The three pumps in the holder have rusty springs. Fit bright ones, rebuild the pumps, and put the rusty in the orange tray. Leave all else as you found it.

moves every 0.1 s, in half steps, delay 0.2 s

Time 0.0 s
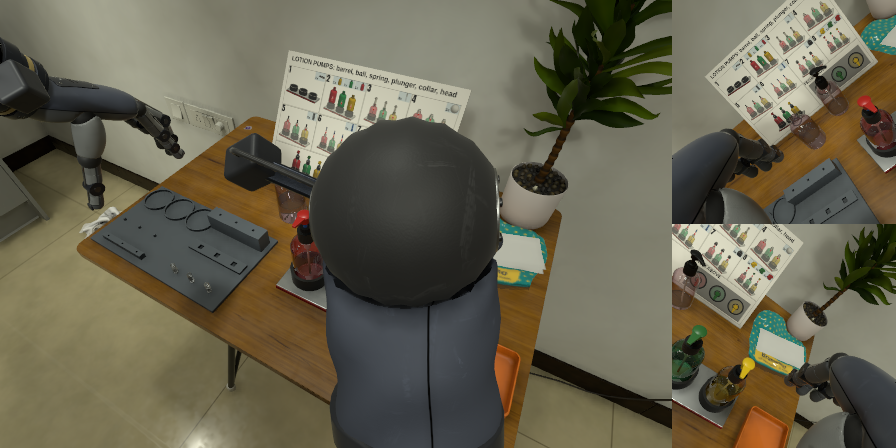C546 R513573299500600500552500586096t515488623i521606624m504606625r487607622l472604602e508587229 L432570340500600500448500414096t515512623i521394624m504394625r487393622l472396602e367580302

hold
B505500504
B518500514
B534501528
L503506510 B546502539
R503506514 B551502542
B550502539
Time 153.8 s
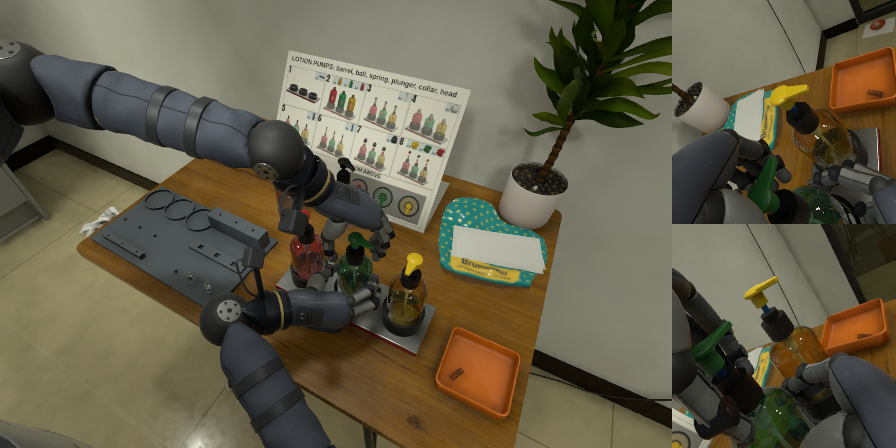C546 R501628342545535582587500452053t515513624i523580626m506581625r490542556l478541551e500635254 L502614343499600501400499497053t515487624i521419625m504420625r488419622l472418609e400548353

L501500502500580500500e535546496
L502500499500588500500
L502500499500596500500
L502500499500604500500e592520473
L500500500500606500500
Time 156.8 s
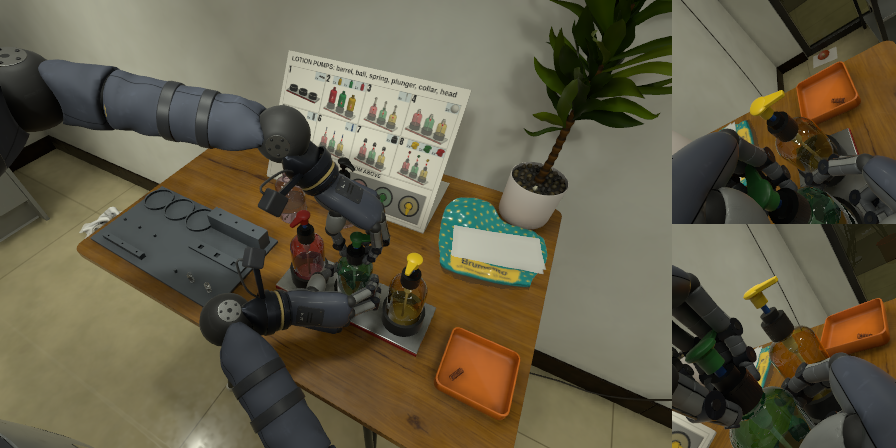C546 R501628342545535582587501452053t515513624i523580625m506581625r490542556l478541551e500635253 L502614343500600500401500516020t514471624i521434625m504437625r488441622l473438609e401548353

L501500497500434500500t505475491i498517495m500506498e508538504
L502500499501424502500t505471489i498518494m500508497e517554505
L503500501501408502500
L503500501500396500500
L502500499500394500500m501507497
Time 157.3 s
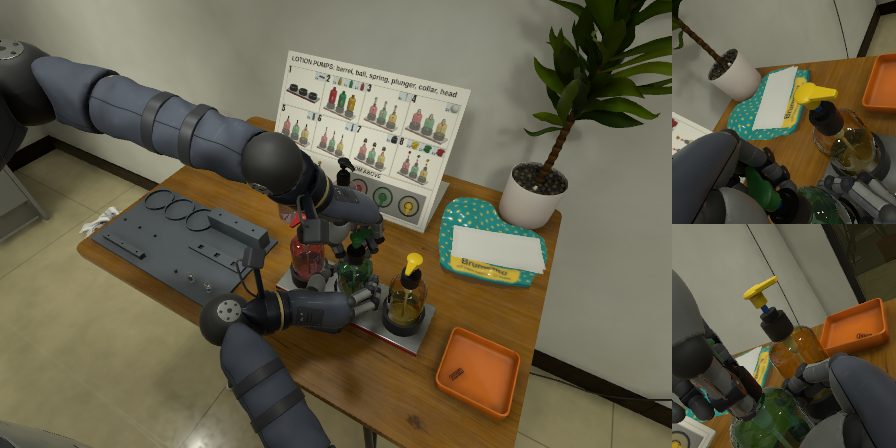C546 R501629342545535582587501452053t515513624i523580625m506581625r490542556l478541551e500635253 L501613343500600500410500456021t515471624i521434626m504437625r488441622l473438609e403549353

L502500499501394502500e591510475
L500500500499392503500
L499500498499392503500e594514461
Re498502501 L499500498499394504500
L499496498499416504500e565520468
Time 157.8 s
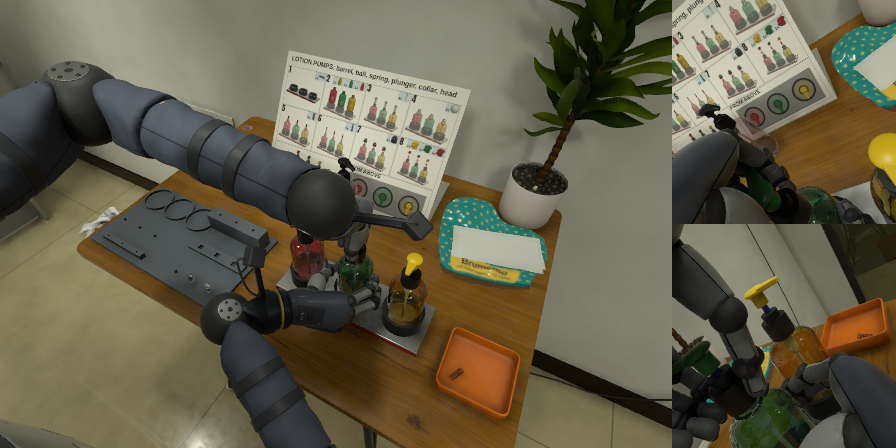C546 R501628343545535582587501451053t515513624i523580625m506581625r490542556l478541551e500635254 L502613343501600500484500401021t514471624i520434626m504437625r488441622l473438609e423553348

L499492498499458503500
L497494499499488503500
hold
L499498498t504479493i500515495m501505498
Lt504481494
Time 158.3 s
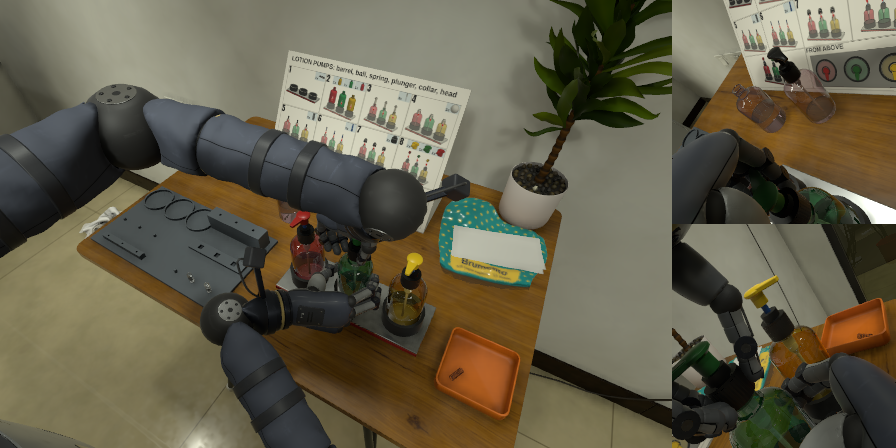C546 R501629342545535582587500452053t515513624i523580625m506581625r490542556l478541551e500635254 L502612343500600500540500408021t515471624i520433626m504437625r488441622l473438609e435556342

hold
L500496500
L500492500
L500480500
L500464500
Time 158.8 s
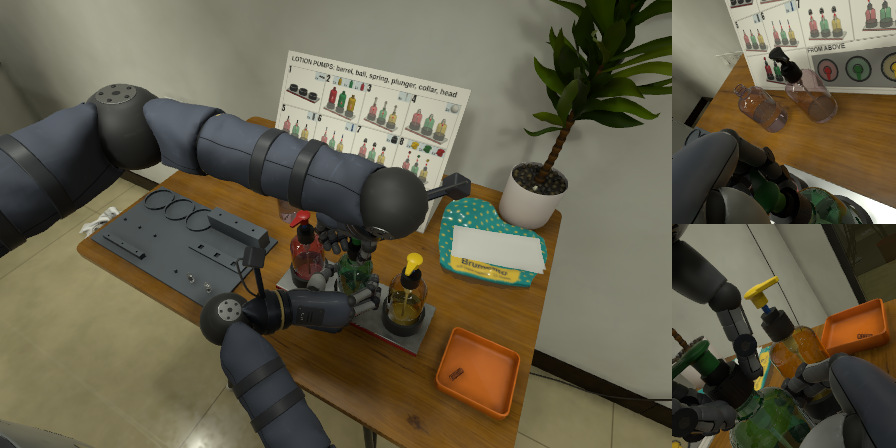C546 R501628342545535582587500451053t515513624i523580625m506581625r490542556l478541551e500635254 L502611343499600500540500408021t516471624i521434625m504437625r488441622l473438609e435555342

Rt501523496i499489498m500489498 L498444501e497458499
Rt501500500i500500501m500499500 L498428501e495438498
Rt500499500i500502500m500501500 L490422512t501480494m500504499e485428499
Rt500498500i500503500m500503500 L474426529e468428505
R497500497t500498500i500503500m500504500 L455440546e447430511
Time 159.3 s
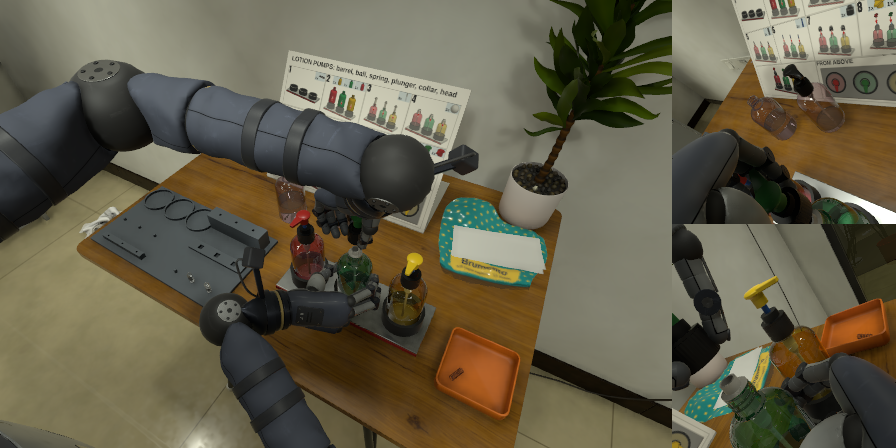C546 R501628342545535582587500451055t514511624i523581625m506581625r490542556l478541551e500635254 L502600343500600500540500408021t517471624i521433625m504438625r488441622l473438609e435547341

R492496490t500492500i500507500m500508500r500499502l500499502e487504488 L440456562e432426512
R487492477t500491500i500509500m500509500r500497503l500499504e484508478 L431466572e423436511
R480484463502500499500t500495500i500505500m500504500r500499506l500499503e489506476 L427468575e420460514
R476472458507500495500r500499504l501499505e488506473 L428468577e421482518
R481460464514498493500t501501500r500500503l501499504e485506471 L428470577e423490515
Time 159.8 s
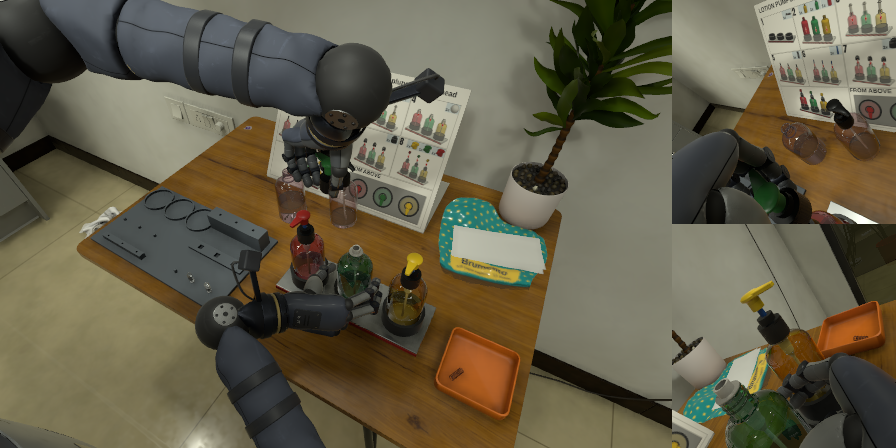C546 R500628340545535582587500451071t514503624i524589626m506590625r490541558l478540553e498636251 L489585357500600500540500408021t516471624i521434625m504437625r488441622l473438609e420528344

R489448476520496491500r500500502l501499504e491506476 L428472577e425492510
R495440485525496487500r500500502e496504482 L429470575e430494506
R499446492525498487500t500501500r500500502e500502489 L429470575e434494505
R501462496520498491500r500500502e499500492 L428470577e437496502
R499478498512498493500r500500502e498500494 L428470577e442498500
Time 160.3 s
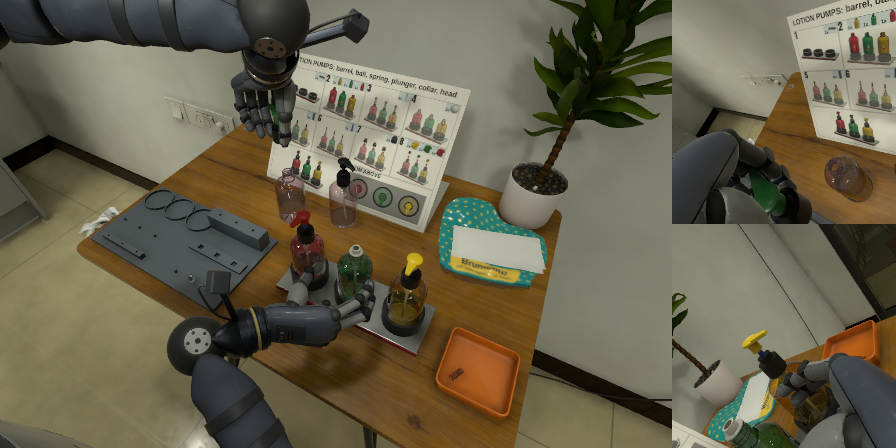C546 R496616332545520587589500454073t515502624i524591626m506591625r490540564l479539559e496637245 L470577377500600499540500408021t516471624i521434625m504437625r488441622l473438609e400525347

R500492500 L430470577e448500498
L431472574e454502497
L434472571e461502497
L446478556e471500496
L463484539
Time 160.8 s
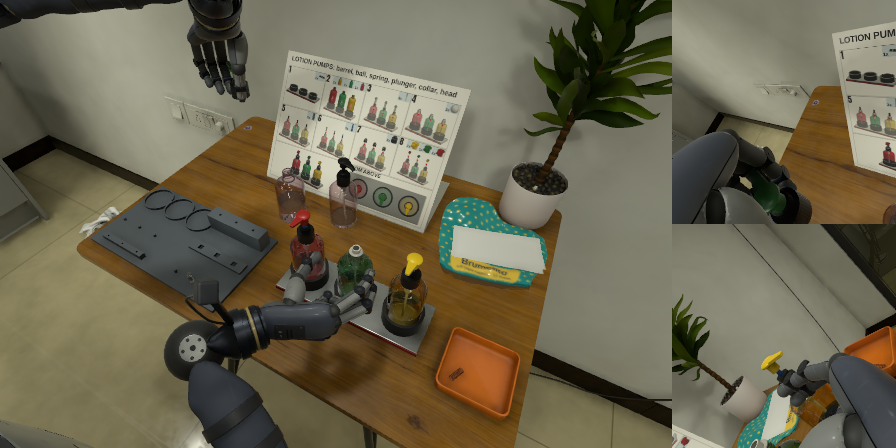C546 R496610332545509589589500455073t515503624i524591626m506591625r490540566l479539560e496638243 L451569398500600499540500408021t516471624i521434625m504437625r488441622l473438609e385525347

L480492520t502479493
hold
L500498500
Lt502480494
hold
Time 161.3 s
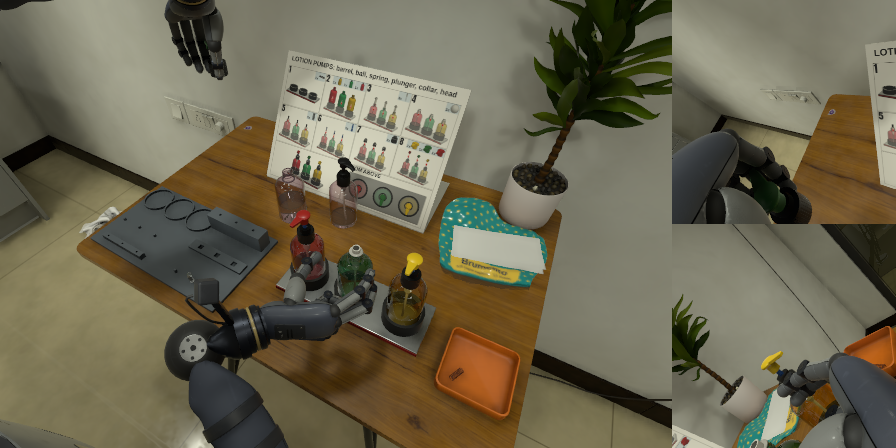C546 R496610332545509589589500455073t515503624i524591626m506591625r490540566l479539560e496638243 L442566407499600500540500408021t515471624i521433625m504437625r488441622l473438609e381525347

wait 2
Rt500499500i499502500m500494499 L500500500
Rt500494501i497507500m499477491
Rt500488500i494512499m499458470
Rt500487499i493512498m500462456
Rm501479465
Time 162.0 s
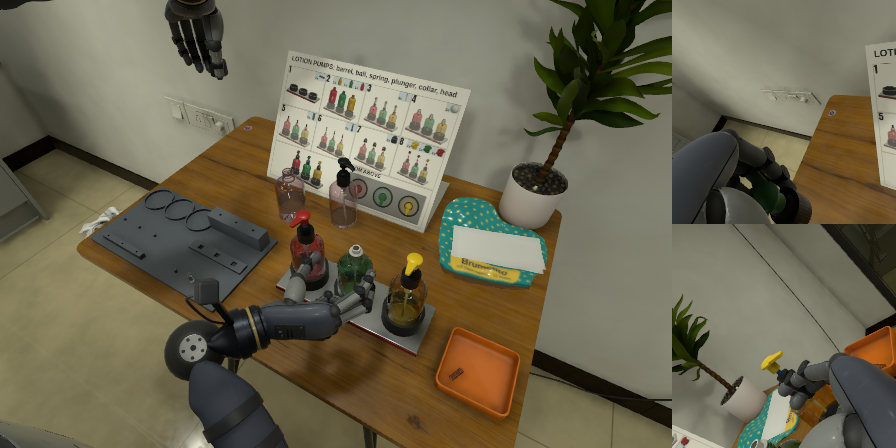C546 R496610332545509589589500455072t515501625i522594626m506581623r490540566l479539560e496638243 L443566407499600500540500408021t515471624i521434625m504437625r488441622l473438609e381525347

Rt500496499m501494482
Rm500498493
Rm500500495
Rt500504501i500496501
R501500502t500511501i500488501
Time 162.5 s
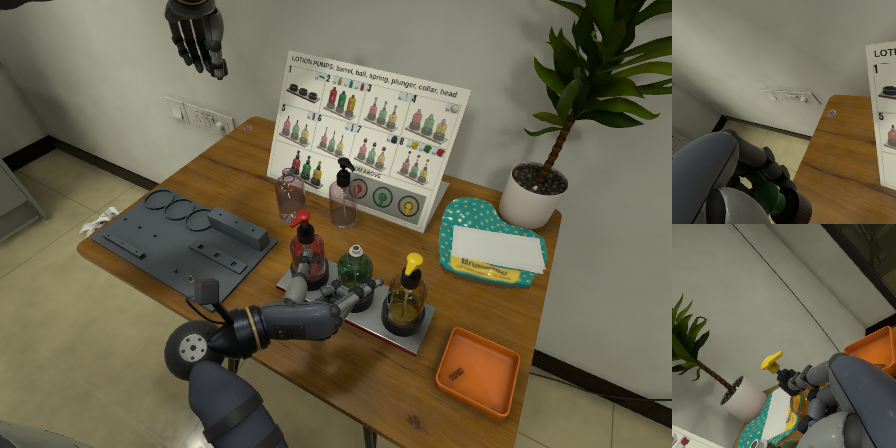C546 R496610332545509589589500455071t515488623i516605624m506543578r490540566l479539560e496638243 L443566407499600500540500408021t515471624i521434625m504437625r488441622l473438609e381525347

R501500504t500513501i500488501
R506502511t500513500i500491499
R510506516t500512500i500490500
R511506517t500513500i500488500
R511506519t500513500i500488500
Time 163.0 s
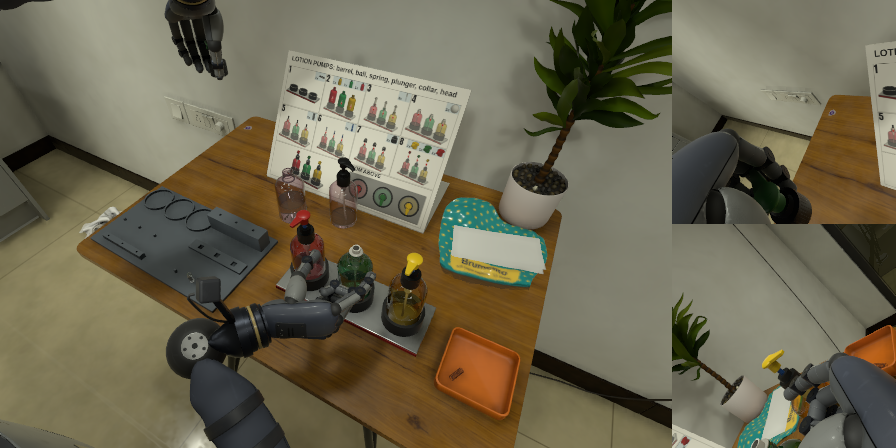C546 R496610333545509589589500455051t515502624i516591625m506543574r490540566l479539560e496638244 L442566407499600500540500408021t515471624i521434625m504437625r488441622l473438609e381525347

R513506523t500511500i500489500
R513504525t500509500i500495500 Lt503480493
R513502525t500503500i500495500
R513502523t500502500i499496500
R508502516t500499500i499498500
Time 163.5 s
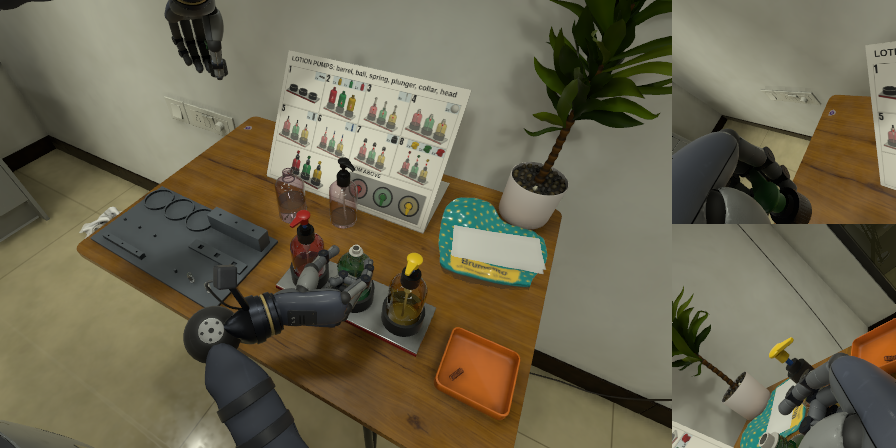C546 R500612339545509589589500455025t515519624i516575626m506543574r490540566l479539560e497637247 L442566407499600500540500408021t515471624i521434625m504437625r488441622l473438609e381525347

R506500511t500504499i500495499m500500498r500500498l500500499
Rt500503500i500498500m500501500r500501500l500501500
R501500502i500496499m500501500l500500499
Rt500501500i500498500m500500501r500500501l500500501
Rt500504500i500496500
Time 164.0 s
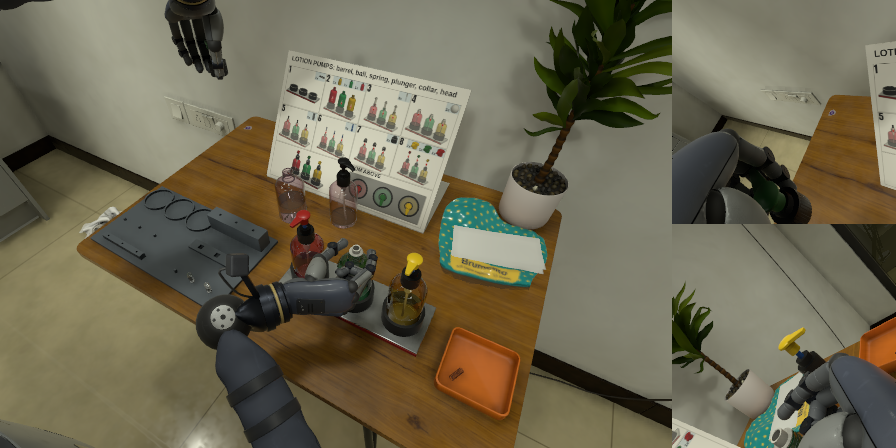C546 R502612343545509589589500455019t515523624i515570625m506543573r490540565l479539559e497636250 L442566407499600500540500408021t515471624i521433625m504437625r488441622l473438609e381525347

Rt500504500
Rt500504500i500496500
Rt500504500i500496500
Rt500504500i500496500
Rt500504500i500496500
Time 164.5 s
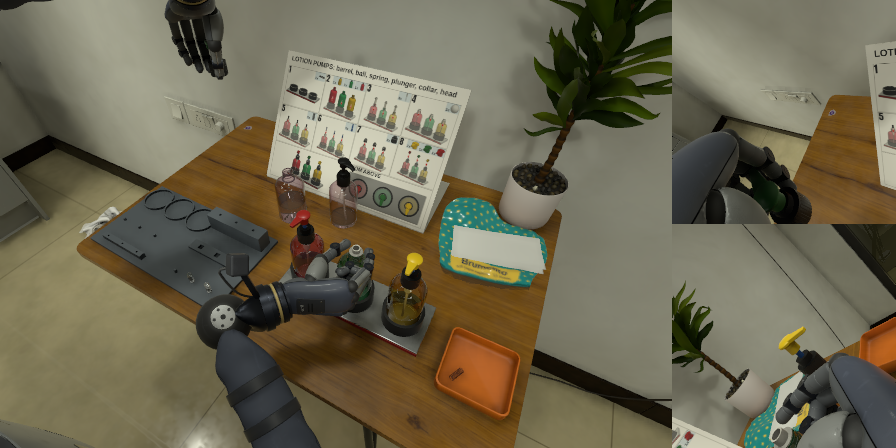C546 R502612343545509589589500455012t515528624i515565625m506543574r490540566l478539560e497636250 L442566407499600500540500408021t515471624i521433625m504437625r488441622l473438609e381525347

Rt499504500i500495500
Rt499504500i500495500
Rt499499500i500497500
Rt500503499i501496499m500500499r500500499l501500499
Rm500500497r500500497l501500497
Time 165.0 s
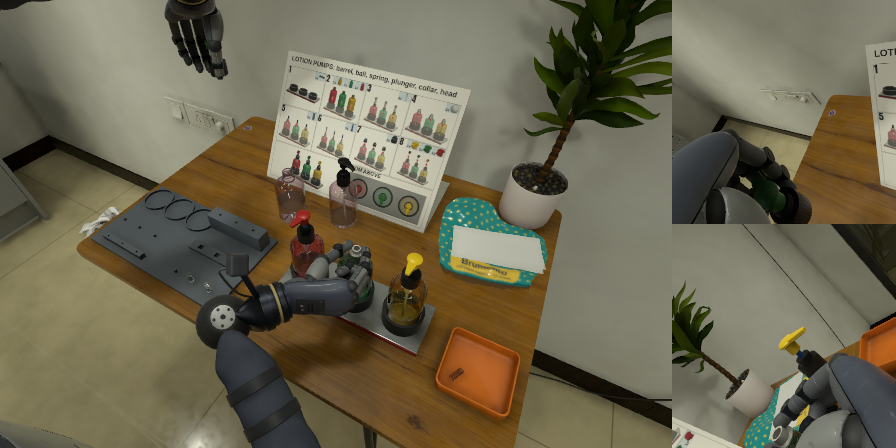C546 R502612343545509589589500455004t515532625i516560626m506543574r490540566l478539560e497636250 L442566407499600500540500408021t515471624i521433625m504437625r488441622l473438609e381525347

Rt500506499i500495499
Ri500496499m500500497r500500497l500500497
Rm500500497r500501498l500501498 Lt503481494
Rt500505499i501496499r500501498
hold
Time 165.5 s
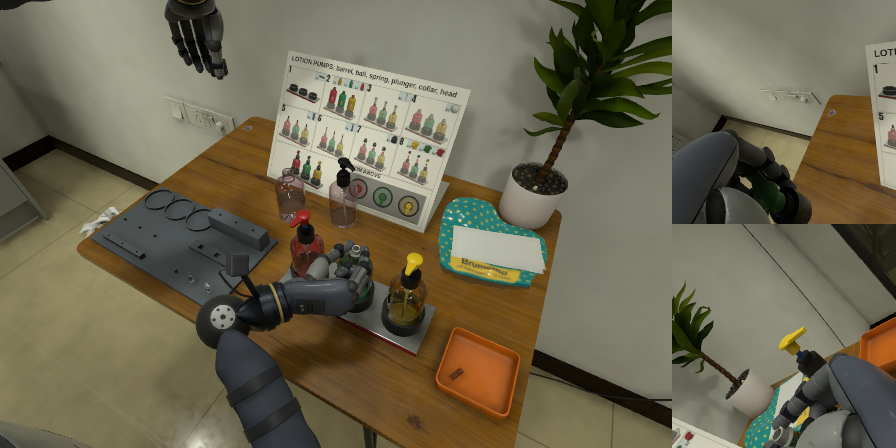C546 R502612343545509589589500455002t516534624i516558626m506544570r490540563l479539556e497636250 L442566407499600500540500408021t516471624i521433625m504437625r488441622l473438609e381525347

Rt499503499i500497499
Rt500501500i500499500
Rt500499500i500501500m500500501r500500501
Rt500497500i500502500
Rt499496500i499503500
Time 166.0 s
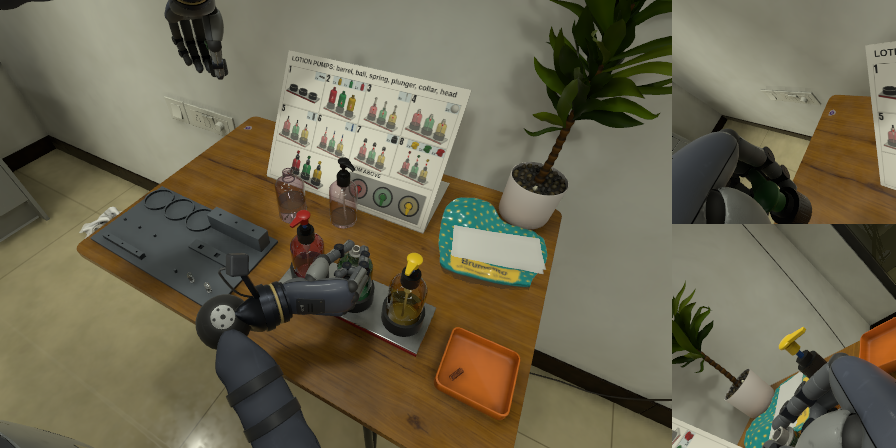C546 R502612343545509589589500455002t516534625i516558626m506544569r490541561l479540555e497636250 L442566407499600500540500408021t516471624i521433625m504437625r488441622l473438609e381525347

Rt499495500i499505500
Rt499495500i499507500m500500502r500500502l500500502
Rt499498500i499507500
Ri500503500m500500502r500500502
Rm500500502r500500502l500500501
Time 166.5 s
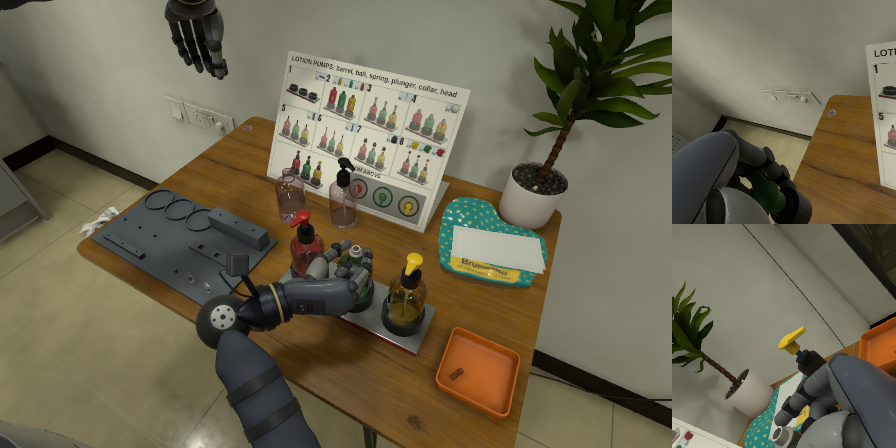C546 R502612343545509589589500455011t515528625i515564626m506544571r490541563l479540557e497636250 L442566407499600500540500408021t516471624i521433625m504437625r488441622l473438609e381525347

Rm500500502l500500501
R499498498r500499501
R499500496m500500501l500499501
R499500496
Lt501481494i499516495
Rl501500501
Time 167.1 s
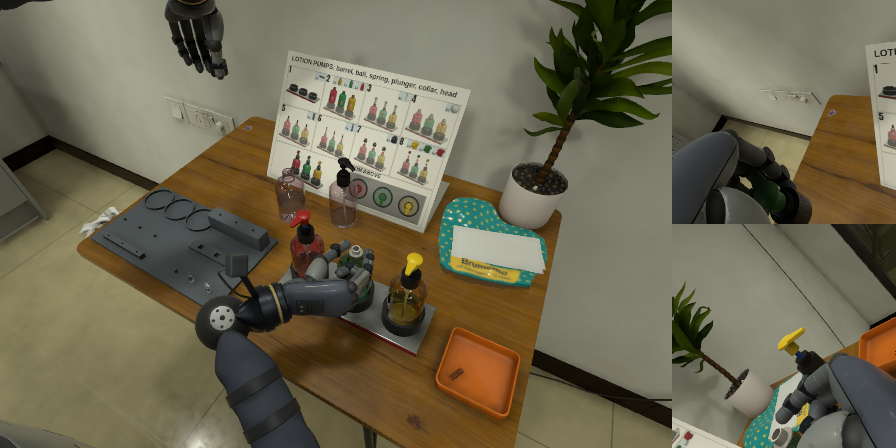C546 R502612342545509589589500455012t515528625i515566626m506544574r490540566l478540559e497636249 L443566407499600500540500408021t516471624i521433625m504437625r488441622l473438609e381525347

Rt500505500i500495500
Rt500506500
Ri500494500
Ri501494500
Rt500503499i500496499
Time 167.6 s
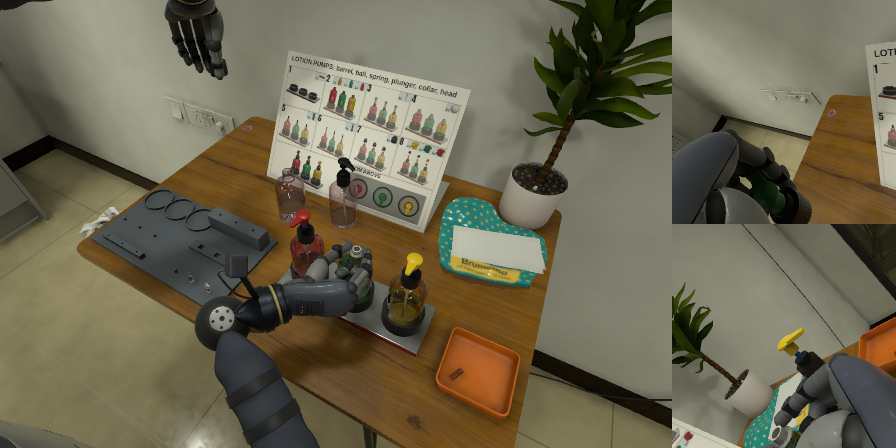C546 R502612342545509589589500455006t515532625i515562626m506544574r490540566l479539560e497637249 L442566407499600500540500408021t515471624i521433625m504437625r488441622l473438609e381525347

Rt500505498i500496498m500500498r500501498l500500498
Rt500507498i501495498m500500497r500500497
Rm500500497l500500497
Rm500500497r500500497
Rm500500497l500501498
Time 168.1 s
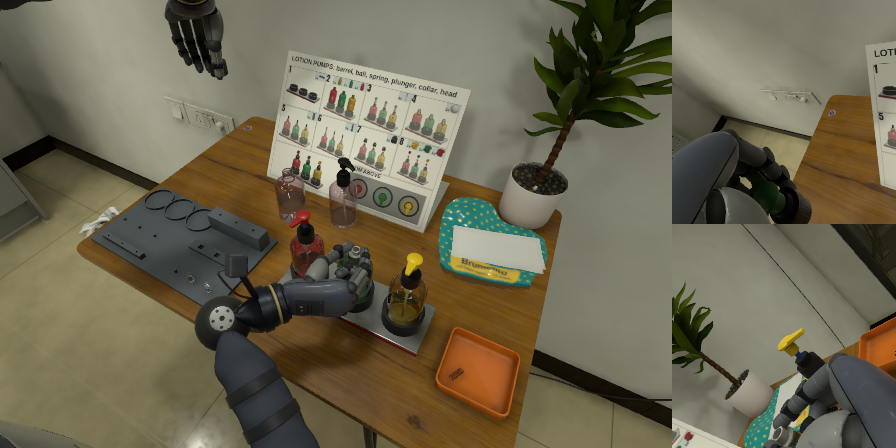C546 R502612342545509589589500455002t516534624i516558625m506544572r491540563l479539558e497636249 L442566407499600500540500408021t515471624i521433625m504437625r488441622l473438609e381525347

Rt499504499r499501498
Rt499503499i500497499l500500499
Rt500501500i500499500m500500501r500500501l500499500
Rt500499500i500501500l500499501
Rt500498500i500502500
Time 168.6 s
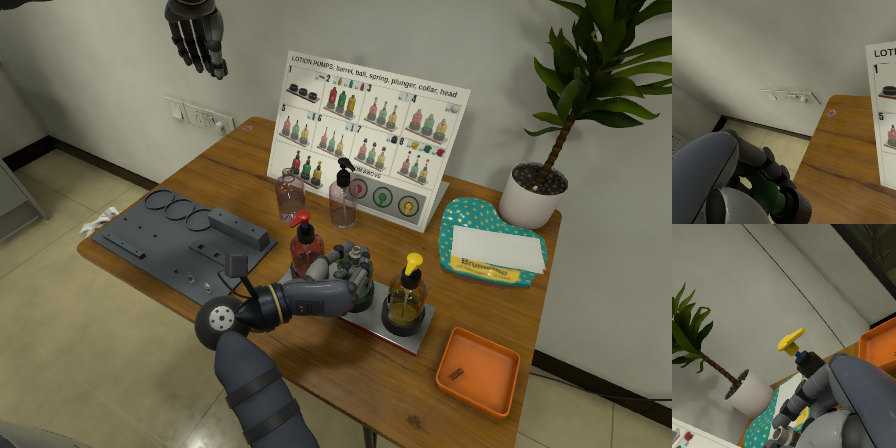C546 R502612342545509589589500455002t516534624i516558625m506544569r490541561l478540555e497636249 L442566407499600500540500408021t515471624i521433625m504437625r488441622l473438609e381525347

Rt500497500i500503500
Rt500496500i500505500
Rt499493500i499507500m500500502r500500502l501500501
Rt499495500l501500502
Rm500499503r500500502
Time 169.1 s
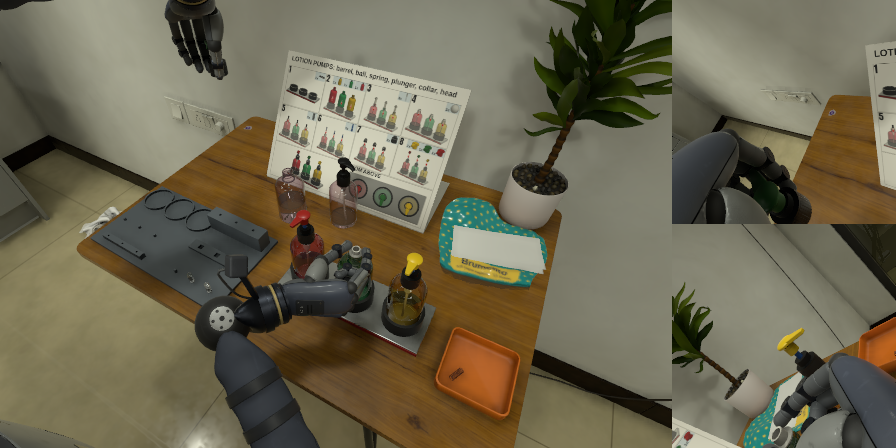C546 R502612342545509589589500455008t516530624i516563625m507544570r490540562l478539556e497637249 L443566407499600500540500408021t515471624i521433625m504437625r488441622l473438609e381525347

Rm500500502r500500502l500500502
Rm500500502 Lt503482494
hold
Rr500500501
hold
hold
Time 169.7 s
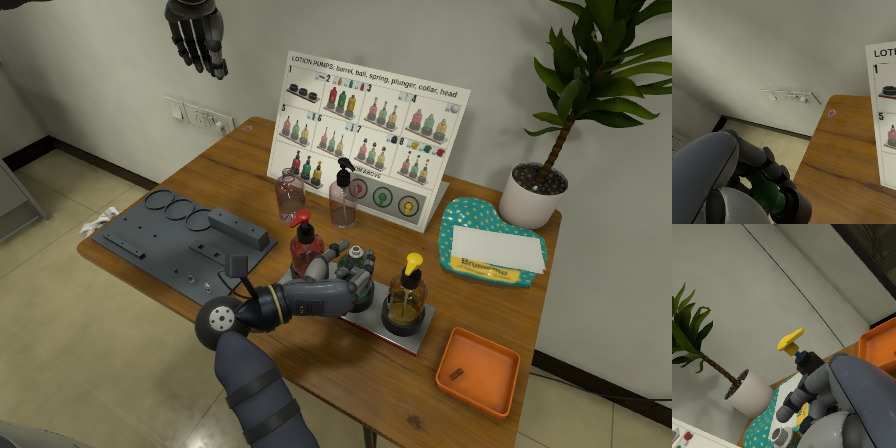C546 R502612342545509589589500455014t515526624i515567625m507544574r490540565l479539559e497637249 L443566407499600500540500408021t515471624i521433625m504437625r488441622l473438609e381525347

hold
R499500498
hold
Rt500504500i500496500
Rt500505500
Ri500495500
Rt499504500i500495500
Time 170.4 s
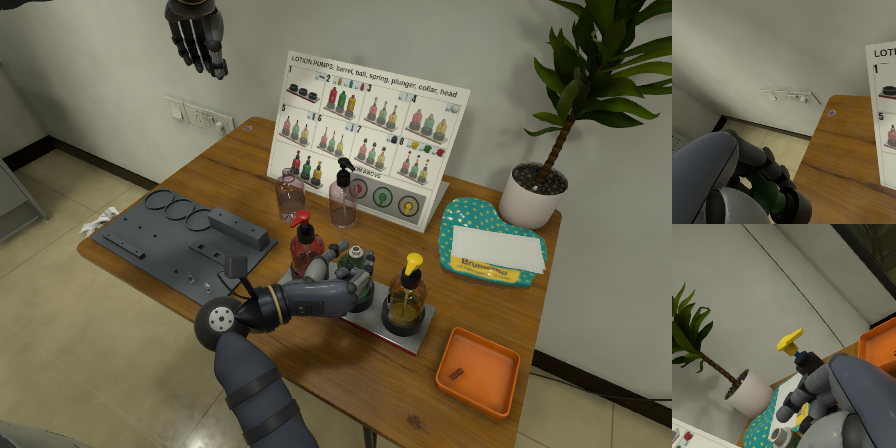C546 R501612342545509589589500455013t515527624i515567625m507544574r490540566l479539559e497637249 L442566407499600500540500408021t516471624i521433625m504437625r488441622l473438609e381525347

Rt499504500i500495500
Rt500502500i501495500
Rt500502499i500497499
Rt500503499i500497499m500500497r500500497l500500498
Rt500506499i501495499
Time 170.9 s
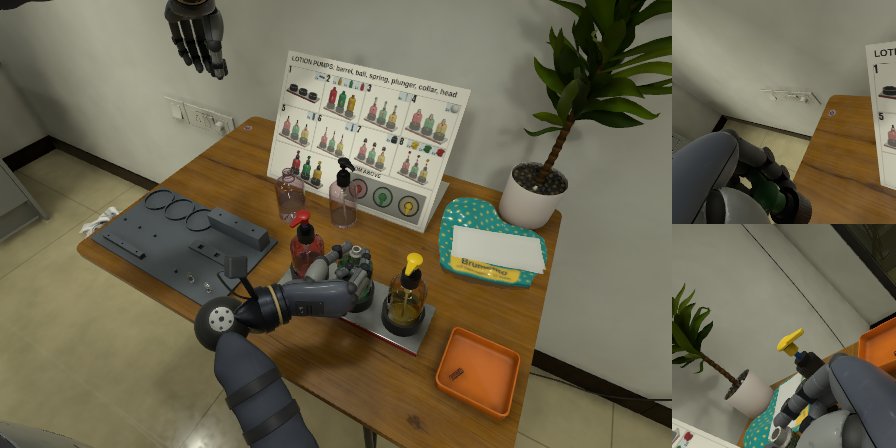C546 R501612342545509589589500455005t515532625i516560626m507544574r490540566l479539559e497637249 L442566407499600500540500408021t516471624i521433625m504437625r488441622l473438609e381525347

Rm500500497r500500497l500500497
Rm500500497r500501498
Ri500495499r499501498l500501498
Ri500495498m500500498
R500498500
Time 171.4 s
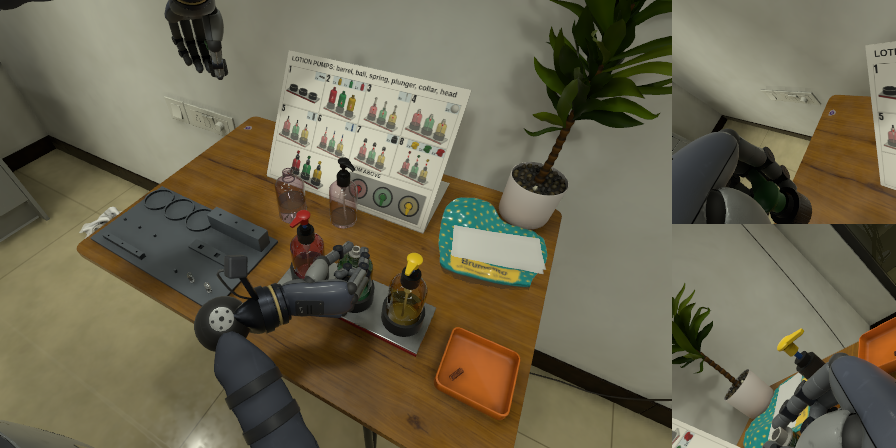C546 R501612342545509589589500455002t516534624i516558626m507544570r491540562l478539556e497637249 L442566407499600500540500408021t516471624i521433625m504437625r488441622l473438609e381525347

R500496500
R500488500e505496507
R500474500e513494519
R499458498500498500500e513494523
R502440499500496500500e508494523
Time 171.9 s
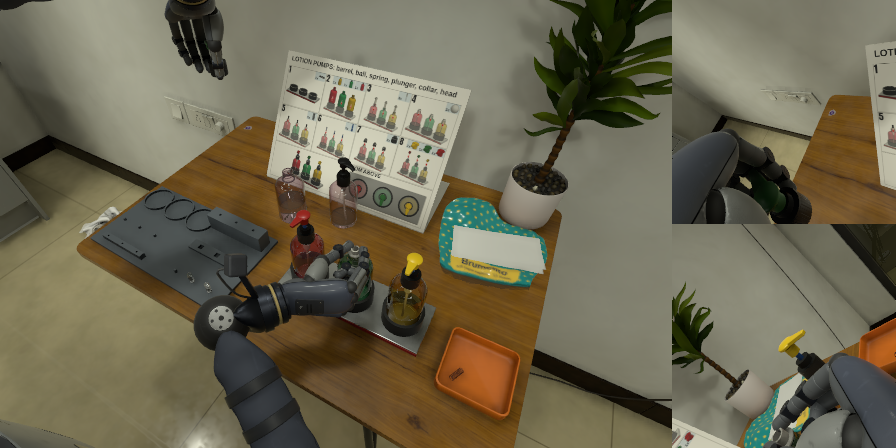C546 R501611342545509589589500455002t515534625i516557625m507544569r490541561l478540555e497636250 L443566407499600500540500408021t516471624i521433625m504437625r488441622l473438609e381525347

R502422499500492500500e512488534
R502410499500490500500e519484546 Lt501482495
R502406499500490500500e519480553
R503408503497488499500e519474559
R505414507492486495500e521470558
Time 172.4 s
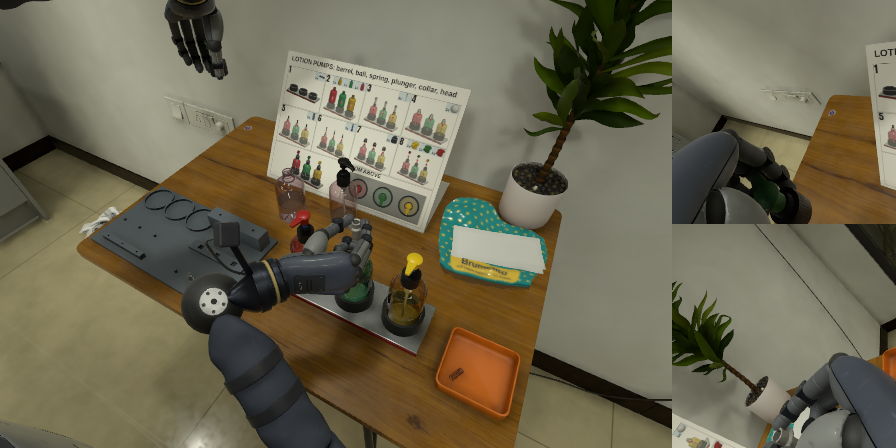C546 R501594342540509591591500460002t515534625i516557625m507544569r490541561l478540555e501634258 L442566407499600500540500408021t516471624i521433625m504437625r488441622l473438609e381525347

R506430517481482488500e520472550
R508446529470478483500t501505498r500500499e522474543
R512460538462472478500e528472541
R514470544454468474500e534468541
R513474546451468471500e535462543
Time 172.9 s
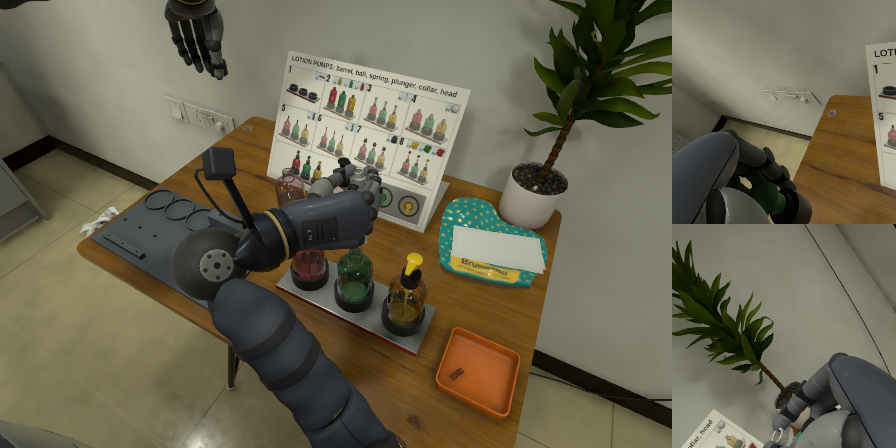C546 R502574346527520594596489474002t515534624i516557625m507544569r490541561l478540555e506626272 L442566407499600500540500408021t515472624i521434625m504438625r488441622l473438609e381525347

R513476546451468471500e534458545
R516484539454466472500e539460537 Lt503481494
R520494531456464472500 L500500500
R523506522456462473500
R524516514457460475500
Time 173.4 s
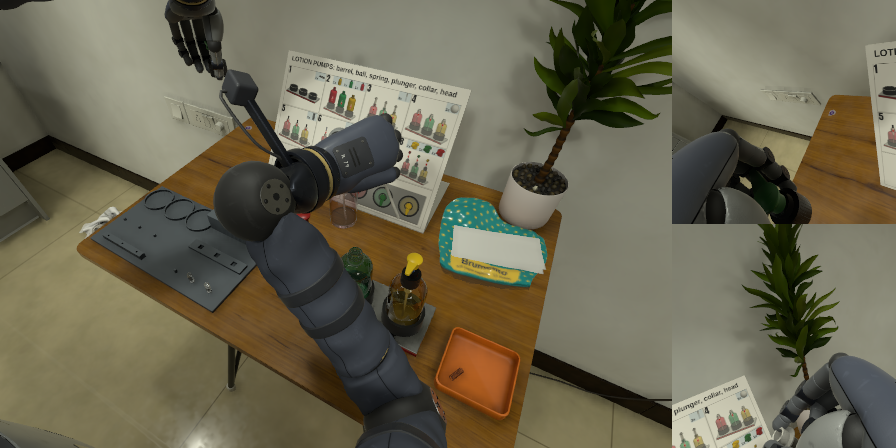C546 R505568357510555583592462514001t516534624i516557625m507544569r490541561l478540555e516616283 L442566407499600500540500408021t515472624i521434625m504438625r488441622l473438609e381525347

R527522509459456475500e572468493
R531526504459456475500e588462485
R539532490459456476500e582470474
R544540480460454478500
R547544470463452480500
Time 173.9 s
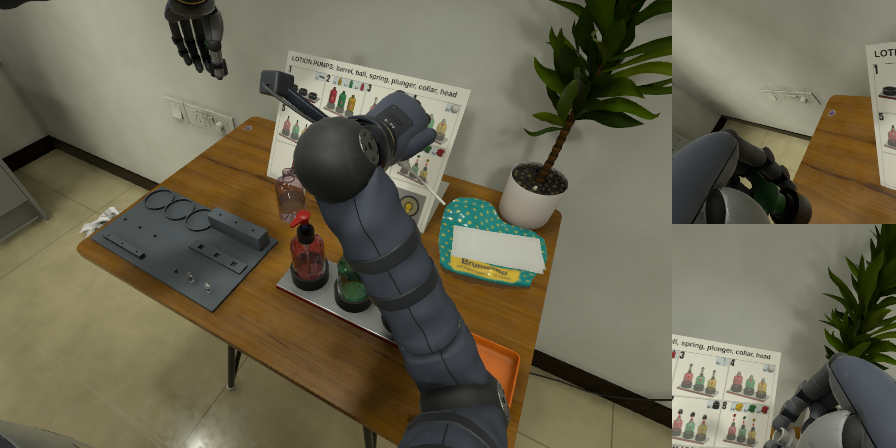C546 R512574360500582557567458561001t516534624i516557625m507544569r490541561l478540555e532608283 L443566407499600500540500408021t515472624i521434625m504438625r488441622l473438609e381525347

R548548461465450481500
R551554452468448482500
R552558443469448484500
R551560437470446488500
R549562431472444489500
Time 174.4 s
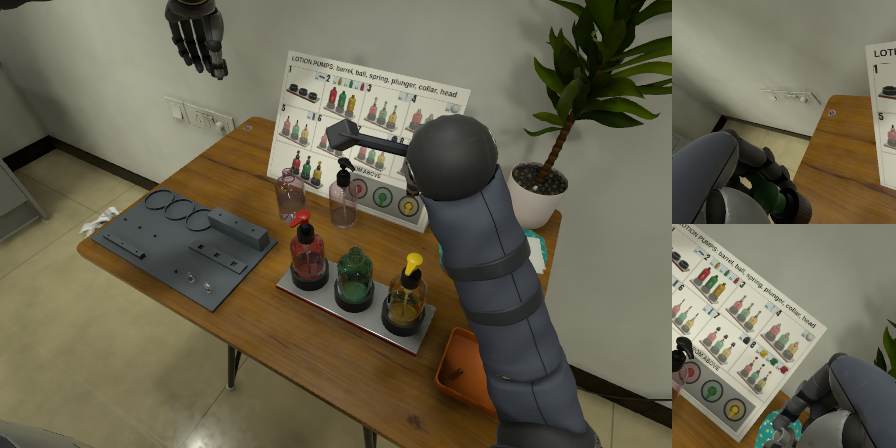C546 R524587350499597526524475594001t516534624i516557625m507544569r490541561l478540555e549605270 L443566407499600500540500408021t515472624i521434625m504438625r488441622l473438609e381525347

R545562426478442491500
R542562423483442494500
R537564421486442497500
R533566422490440497500e513504412
R529570423497438499500e503506414
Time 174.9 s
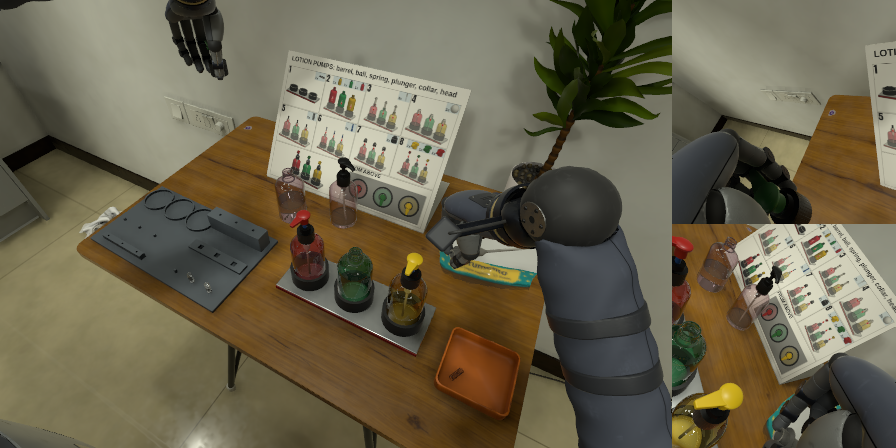C546 R537603331502600504472497596001t516534624i516557625m507544569r490541561l478540555e561605247 L443566407499600500540500408021t515472624i521434625m504438625r488441622l473438609e381525347

R526574426501436502500e498506418
R523574430503438503500
R519570436506444504500
R514552452505458502500
R509532471503474501500
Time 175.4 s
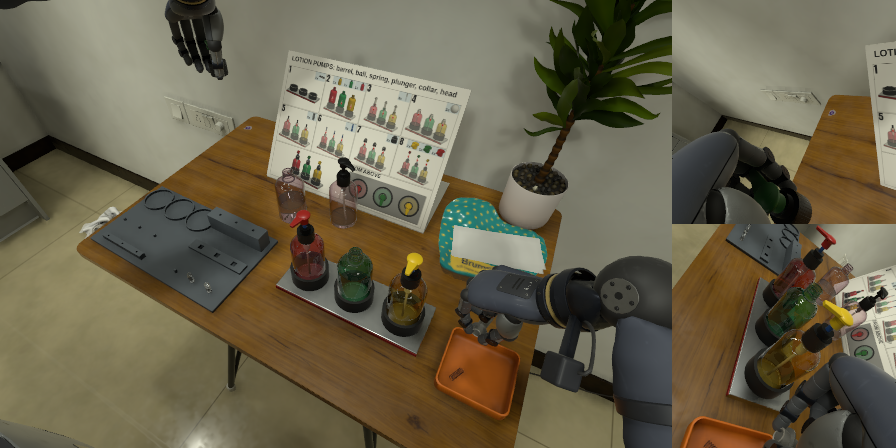C546 R544622310501600503425499566001t516535624i516557625m507544569r490541561l478540555e562606224 L443566407499600500540500408021t515472624i521434625m504438625r488441622l473438609e381525347

R504514488500488500500
hold
R500500500
hold
hold
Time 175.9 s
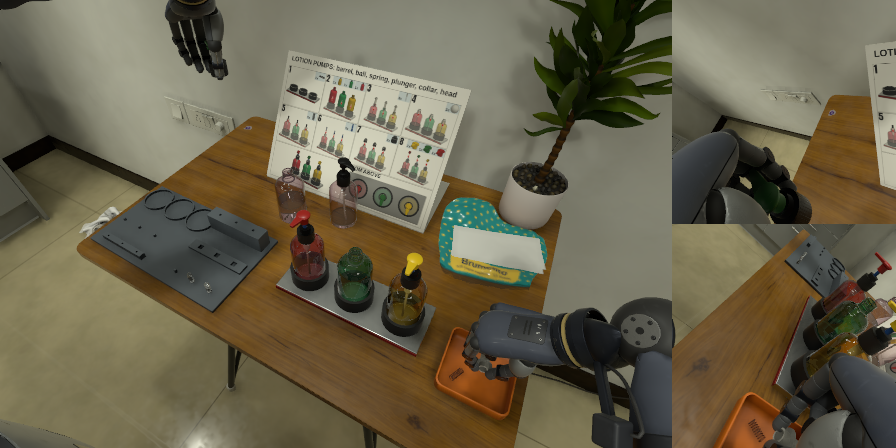C546 R546630303498600505413496548001t516535624i516557625m507544569r490541561l478540555e561606218 L443566407499600500540500408021t515472624i521434625m504438625r488441622l473438609e381525347

R499506498503500497500
R499514496509500495500
R497528492518500491500
R495536491524502489500
R495532491520502491500
R498522494517500489500
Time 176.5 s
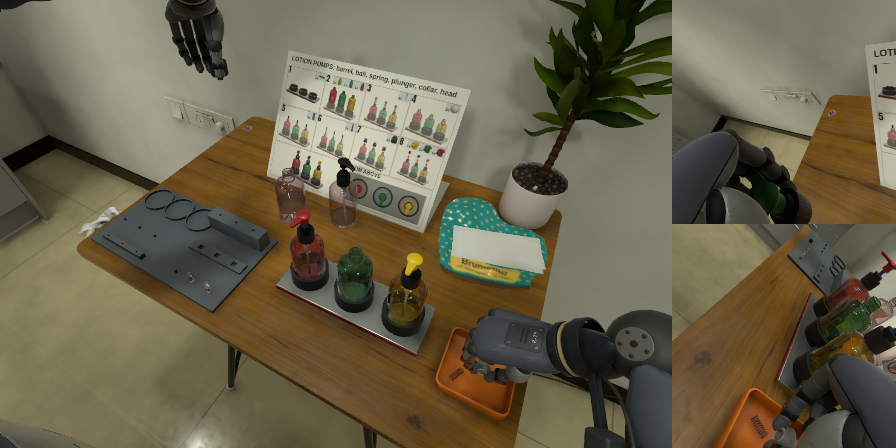C546 R546633303502599512412496548001t516535624i516557625m507544569r490541561l478540555e559607214 L443566407499600500540500408021t515472624i521434625m504438625r488441622l473438609e381525347

R498516494534500481500 Lt504481495
R494516494554500472500e422534420
R494512489556500471500e409538420
R497506491544500475500
R501504496527500486500
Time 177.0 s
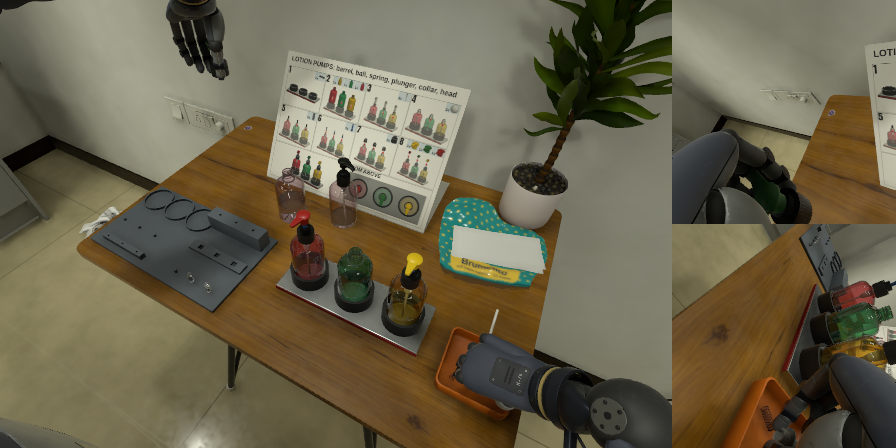C546 R546639302517590540412495547001t516535624i516557625m507544569r490541561l478540555e547613199 L443566407499600500540500408021t516472624i521434625m504438625r488441622l473438609e381525347

hold
R505500502496496499500
R511494500490488502500 Lt501481494
R519490499485476501500
R527492499485466499500
